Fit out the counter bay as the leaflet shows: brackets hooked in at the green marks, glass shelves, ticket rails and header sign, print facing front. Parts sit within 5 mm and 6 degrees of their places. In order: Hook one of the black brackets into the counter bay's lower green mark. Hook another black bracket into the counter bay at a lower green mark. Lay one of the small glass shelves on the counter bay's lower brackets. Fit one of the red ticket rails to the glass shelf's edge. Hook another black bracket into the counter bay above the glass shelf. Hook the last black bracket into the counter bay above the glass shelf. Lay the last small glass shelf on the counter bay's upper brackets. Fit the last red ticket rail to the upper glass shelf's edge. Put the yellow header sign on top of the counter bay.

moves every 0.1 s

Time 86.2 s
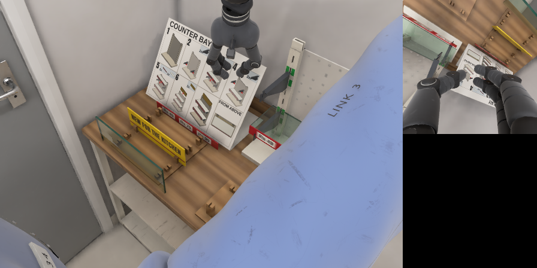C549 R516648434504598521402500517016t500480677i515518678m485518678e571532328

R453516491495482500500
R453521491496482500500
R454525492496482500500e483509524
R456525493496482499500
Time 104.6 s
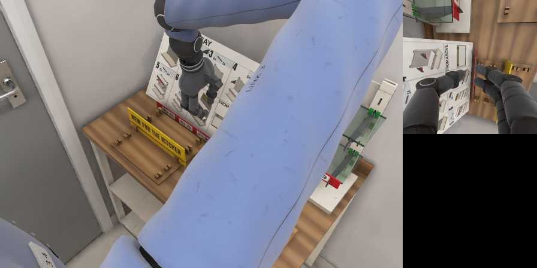C549 R499685441517596520436526428018t500479676i515519678m485519678e550546354

R467532528498499501500
R467533527499500501500
R469533526499500502500e470531527
R472531525499500502500e471531524
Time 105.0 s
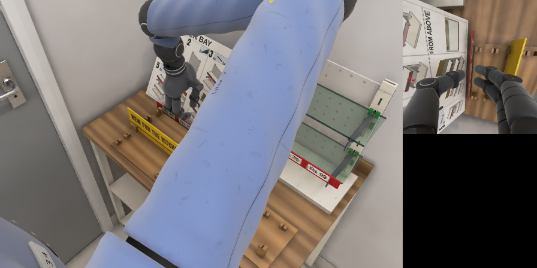C549 R486699452515598516436522427018t500479677i515520678m485519678e537559367

R478529522e476531520
R487529516500500501500e483530515
R496524510
R502518505
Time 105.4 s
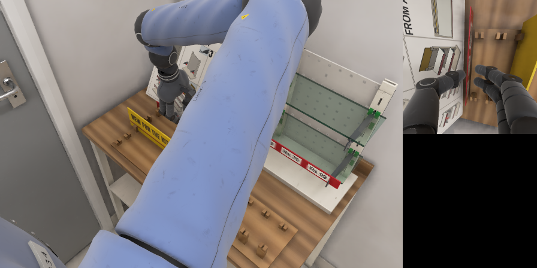C549 R481711458514598515435520426018t500479677i515520678m485520678e529570373

R503509502
hold
R499499499
hold
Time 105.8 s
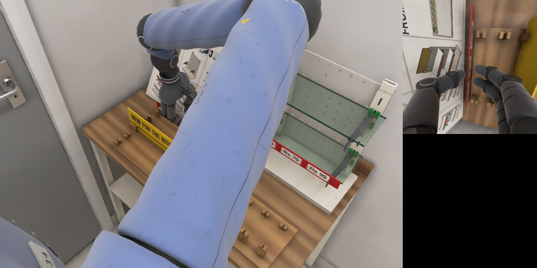C549 R481713459514598516435521427018t500479677i515520678m485520678e529572373

R499499500
R500505501
R501514502
R502521503e504530502
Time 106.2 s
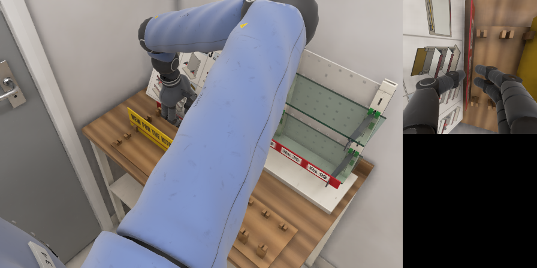C549 R482717459514598516436521426018t500479677i515520678m485520678e529574374

R503523505500499499500e507541501
R503522505e506537500
R502516504e504528501
R500508501e503518501
